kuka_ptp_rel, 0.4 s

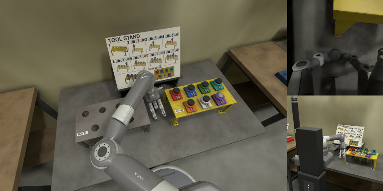R joints -49 102 -91 91 62 99 106, 653 -44 25, -1 -23 -97, -100 -2 1, 47, tips 0 -36 176, 30 125 157, 0 34 178, -30 122 159. Torso joints 750. Base. Camera 222 151 839, 52 -14 -84, -27 -96 0

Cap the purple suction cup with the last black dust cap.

PTP_REL {A1 -0.03, A2 -0.21, A3 -0.06, A4 0.10, A5 -0.21, A6 0.06, A7 -0.10}
GRIP(36.9)
SET_thumb({thumb_x 0.0, thumb_y 4.9, thumb_z 0.6})
SET_middle({middle_x 0.0, middle_y -5.1, middle_z -0.3})
SET_ring({ring_x 0.0, ring_y -1.6, ring_z 1.5})
